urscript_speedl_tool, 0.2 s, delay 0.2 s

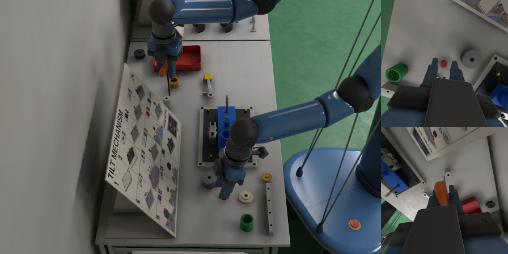R -115 1117 1256, 0 100 0, -94 0 34, 21. L 41 1242 900, -24 97 -6, -22 0 98, 30. Base. Camera 1286, -3 74 68, 100 4 0

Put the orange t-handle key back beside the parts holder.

speedl(in_tool([-0.007, 0.005, 0.043, -0.04, 0.01, -0.24]), a=5) # right
rq_move(228) # right
speedl(in_tool([0.000, 0.000, 0.000, 0.00, 0.00, 0.00]), a=5) # left
rq_move(174) # left
set_base([0.000, 0.000, 0.00])
